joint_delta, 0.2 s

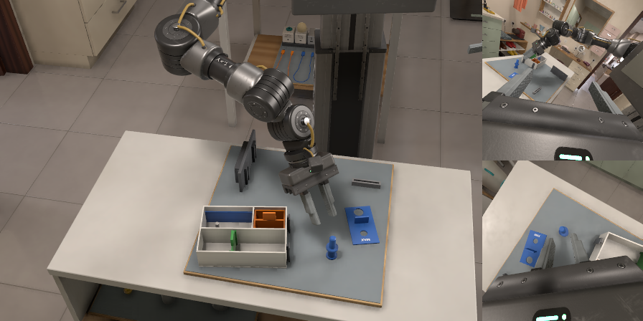R joints 76 28 -89 89 -51 -23 -75, 648 -111 965, 44 32 -84, 58 -82 -1, 32. L joints -1 56 6 127 -48 33 -106, 391 235 1144, 19 -98 -7, -94 -20 27, 110. Torso joints 830. Camera 1471 -172 1918, -72 -9 -69, -6 100 -6

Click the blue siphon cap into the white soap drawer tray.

R498494497489504500495500
